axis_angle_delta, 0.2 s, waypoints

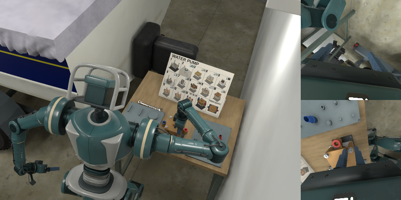R 329 -336 926, 0 0 -100, -99 13 0, 23. L 82 390 557, 61 -46 -64, 18 87 -46, 110. Base. Camera -761 -391 2283, 67 15 -72, 27 -96 6

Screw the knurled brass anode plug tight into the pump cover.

right position: 0.3 -1.5 2.2; rotation: 0.00 0.00 1.00 9.5
left position: 0.0 0.0 0.0
